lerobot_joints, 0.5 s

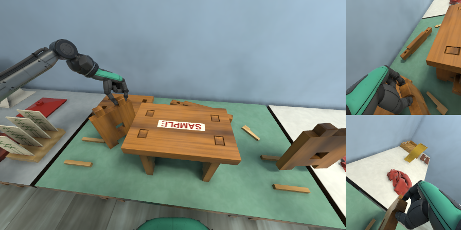R joints 103 105 -83 127 -123 107 -76, 342 -520 1075, 14 -2 -99, 3 -100 2, 13, tips 15 27 124, 15 65 125, 7 45 62, -10 43 56, -22 42 51. L joints 75 56 -58 92 93 -75 -9, 536 219 1018, -18 -5 -98, -72 68 10, 14, tips 18 -26 125, 19 -64 126, 7 -45 63, -10 -43 56, -22 -41 51. Torso joints 273. Base. Head 0 39. Camera 127 -1 1330, 71 0 -70, 0 -100 0
{"right_j1.pos": 103.0, "right_j2.pos": 104.9, "right_j3.pos": -83.3, "right_j4.pos": 127.3, "right_j5.pos": -123.0, "right_j6.pos": 106.7, "right_j7.pos": -76.4, "right_grip.pos": 14, "right_thumb_x.pos": 15.4, "right_thumb_y.pos": 26.7, "right_thumb_z.pos": 124.3, "right_index_x.pos": 14.9, "right_index_y.pos": 65.2, "right_index_z.pos": 125.0, "right_middle_x.pos": 6.6, "right_middle_y.pos": 45.1, "right_middle_z.pos": 62.2, "right_ring_x.pos": -9.9, "right_ring_y.pos": 43.0, "right_ring_z.pos": 55.7, "right_little_x.pos": -22.1, "right_little_y.pos": 41.8, "right_little_z.pos": 50.7, "left_j1.pos": 74.7, "left_j2.pos": 56.2, "left_j3.pos": -58.2, "left_j4.pos": 91.6, "left_j5.pos": 92.7, "left_j6.pos": -74.9, "left_j7.pos": -9.3, "left_grip.pos": 14, "left_thumb_x.pos": 18.4, "left_thumb_y.pos": -25.7, "left_thumb_z.pos": 124.7, "left_index_x.pos": 18.6, "left_index_y.pos": -64.4, "left_index_z.pos": 125.7, "left_middle_x.pos": 6.5, "left_middle_y.pos": -44.5, "left_middle_z.pos": 62.9, "left_ring_x.pos": -10.3, "left_ring_y.pos": -42.9, "left_ring_z.pos": 56.0, "left_little_x.pos": -21.8, "left_little_y.pos": -41.3, "left_little_z.pos": 51.2, "t1.pos": 272.9, "forward.pos": 0.0, "left.pos": 0.0, "turn_left.pos": 0.0, "pan.pos": 0.0, "tilt.pos": 39.1}

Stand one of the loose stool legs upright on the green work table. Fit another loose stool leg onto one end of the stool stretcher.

{"right_j1.pos": 103.3, "right_j2.pos": 104.8, "right_j3.pos": -83.0, "right_j4.pos": 127.2, "right_j5.pos": -122.5, "right_j6.pos": 107.0, "right_j7.pos": -76.6, "right_grip.pos": 0, "right_thumb_x.pos": 19.8, "right_thumb_y.pos": 61.6, "right_thumb_z.pos": 109.2, "right_index_x.pos": 21.0, "right_index_y.pos": 33.8, "right_index_z.pos": 111.8, "right_middle_x.pos": 6.6, "right_middle_y.pos": 45.2, "right_middle_z.pos": 62.2, "right_ring_x.pos": -9.9, "right_ring_y.pos": 43.2, "right_ring_z.pos": 55.7, "right_little_x.pos": -21.5, "right_little_y.pos": 41.9, "right_little_z.pos": 51.3, "left_j1.pos": 74.9, "left_j2.pos": 56.1, "left_j3.pos": -58.2, "left_j4.pos": 91.5, "left_j5.pos": 92.8, "left_j6.pos": -75.4, "left_j7.pos": -9.2, "left_grip.pos": 20, "left_thumb_x.pos": 17.9, "left_thumb_y.pos": -21.7, "left_thumb_z.pos": 124.0, "left_index_x.pos": 16.8, "left_index_y.pos": -68.5, "left_index_z.pos": 125.1, "left_middle_x.pos": 6.5, "left_middle_y.pos": -44.6, "left_middle_z.pos": 62.9, "left_ring_x.pos": -10.6, "left_ring_y.pos": -42.3, "left_ring_z.pos": 56.5, "left_little_x.pos": -21.2, "left_little_y.pos": -40.6, "left_little_z.pos": 51.5, "t1.pos": 273.1, "forward.pos": 0.0, "left.pos": 0.1, "turn_left.pos": 0.0, "pan.pos": 0.0, "tilt.pos": 39.1}
